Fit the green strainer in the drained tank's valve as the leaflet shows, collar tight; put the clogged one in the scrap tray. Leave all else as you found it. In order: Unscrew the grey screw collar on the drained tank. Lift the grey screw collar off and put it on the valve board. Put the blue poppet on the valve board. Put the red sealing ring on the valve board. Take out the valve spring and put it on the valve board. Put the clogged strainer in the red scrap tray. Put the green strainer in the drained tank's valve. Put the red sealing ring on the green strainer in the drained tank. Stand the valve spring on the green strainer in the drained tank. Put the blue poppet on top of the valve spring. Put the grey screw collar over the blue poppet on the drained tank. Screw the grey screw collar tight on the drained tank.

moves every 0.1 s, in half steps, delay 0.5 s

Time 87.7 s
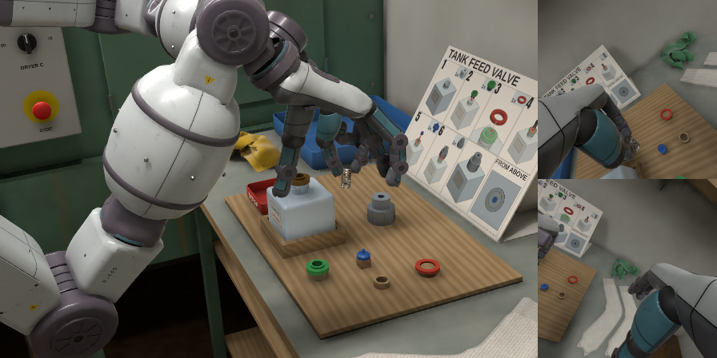C526 R513605461500600499598500517119t521487652i530630654m506630655e421639448 L525633530497600508406500467002t521456653i524424655m509444579e417570601

L511570481504500500500e516532471
L508558492
L504550496
L498542498502500500500
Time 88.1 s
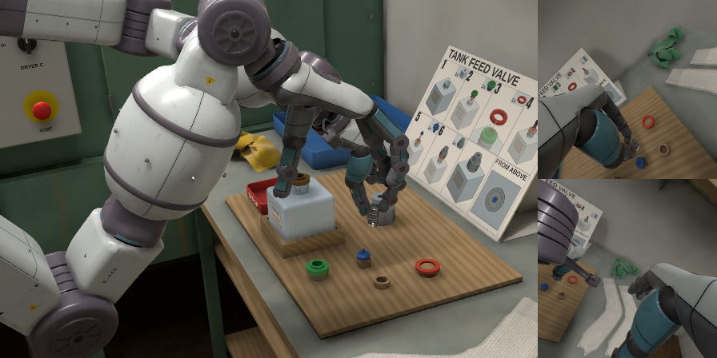C526 R514605461500600499598500517119t521487652i530630654m506630655e421639448 L534646516495599513405499467002t521456653i524424655m509444579e433578588

L500528498
L500514498
hold
hold
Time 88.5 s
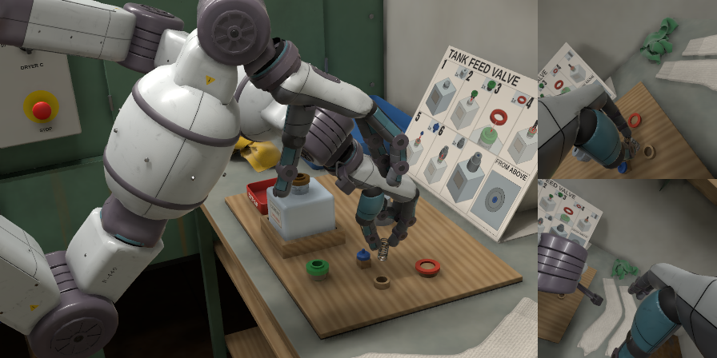C526 R513605461500600499598500517119t521487652i530630654m506630655e421639448 L537660512495599515406500467002t521456653i524424655m509444579e437585581

hold
L496508500504500494500
L494516498505502490500
L494518498506502492500
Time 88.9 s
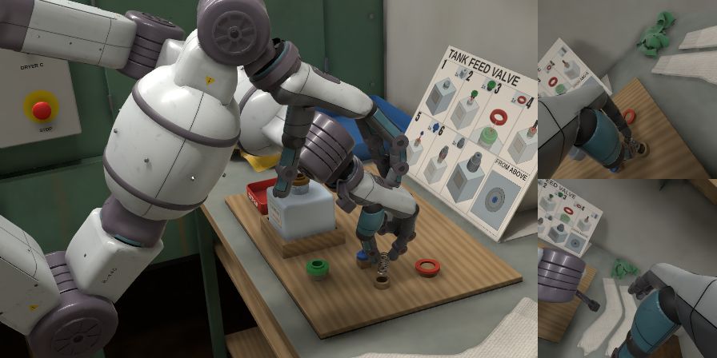C526 R513605461500600499598500517119t521487652i530630654m506630655e421639448 L537665512495599516406500467002t521456653i524424655m509444579e437588579

L500510500
L500510498
L500512500498500500500e502498500
L498510504492500498500
L497510510486500495500
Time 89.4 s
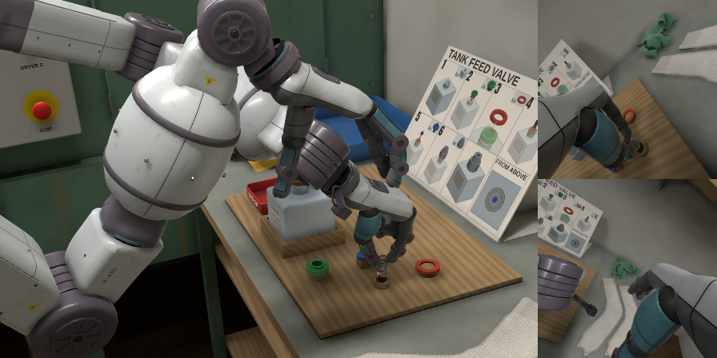C526 R513605461500600499598500517119t521487652i530630654m506630655e421639448 L536667512498598518405504468002t521456653i524424655m509444579e436590579

L495512512480500493500
L495512512478500493500
L499508510484500495500
L498510504
